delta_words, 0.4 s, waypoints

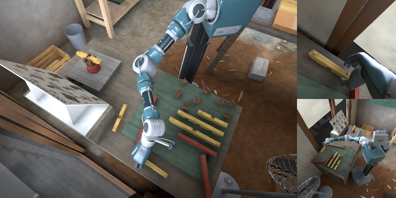R -26 821 105, 0 100 0, -55 0 -84, 42, tips 15 18 124, 24 75 125, 6 75 125, -10 41 67, -21 39 60. Base. Camera 1707, 0 88 47, 100 0 0

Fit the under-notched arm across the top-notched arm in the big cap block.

R down 20 away 1 tipaway 0 open 1t500501500m500499500r500500499l499500500 B500500500
